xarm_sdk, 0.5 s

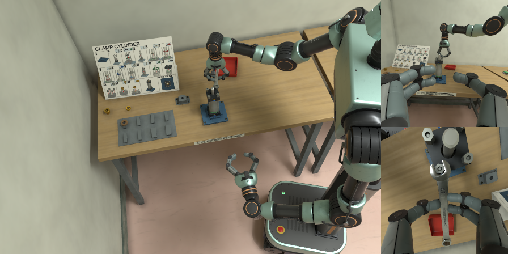R 593 -330 1029, -1 4 -100, 100 8 0, 9, tips 0 -14 129, 12 12 131, -12 12 130. L 422 94 1080, 37 -92 11, -93 -37 0, 29, tips 0 24 129, 12 -23 131, -12 -23 131. Base. Camera 371 761 2317, 19 -52 -84, -97 -21 -9
right.set_servo_cartesian([593.4, -329.8, 1029.0, -179.7, -2.6, 94.4])
right.set_gripper_position(63)
right.move_thumb(0.0, -14.4, 129.0)
right.move_index(11.5, 12.2, 130.6)
right.move_middle(-11.5, 11.8, 130.4)
left.set_servo_cartesian([422.1, 94.4, 1080.3, 0.8, -83.9, 110.9])
left.set_gripper_position(197)
left.move_thumb(0.0, 23.5, 129.2)
left.move_index(11.5, -23.0, 130.6)
left.move_middle(-11.5, -22.7, 130.5)
base.move(0.0, 0.0, 0.0)

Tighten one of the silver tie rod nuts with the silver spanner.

right.set_servo_cartesian([592.1, -329.7, 1029.4, -179.7, -2.6, 94.4])
right.set_gripper_position(0)
right.move_thumb(0.0, -8.7, 126.0)
right.move_index(11.5, 7.5, 128.1)
right.move_middle(-11.5, 7.6, 127.8)
left.set_servo_cartesian([422.1, 94.4, 1080.3, 0.4, -83.9, 111.3])
left.set_gripper_position(195)
left.move_thumb(0.0, 23.6, 129.2)
left.move_index(11.5, -22.4, 130.8)
left.move_middle(-11.5, -22.6, 130.1)
base.move(0.1, 0.0, 0.0)
